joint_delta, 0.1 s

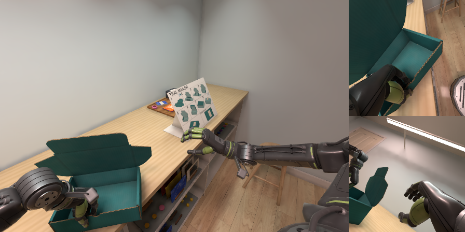R joints 52 94 -85 102 47 53 32, 445 -366 1022, 69 58 -43, 33 27 90, 44, tips 14 17 124, 21 77 125, 4 77 125, -12 77 122, -27 80 109. L joints 79 24 -85 98 68 -74 34, 462 11 901, -21 18 -96, -73 63 27, 0, tips 17 -37 124, 23 -53 125, 4 -47 121, -12 -46 120, -28 -51 109. Torso joints 411. Base. Head -36 29. Camera 96 -55 1407, 71 -51 -48, -58 -81 0

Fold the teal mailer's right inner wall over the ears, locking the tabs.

R500500500500500500500501t500500500i500500500m500500500l500499500 L500489500492484487553500t498473487i497515493m501509494r500500499l500500500 B500500500 E501500
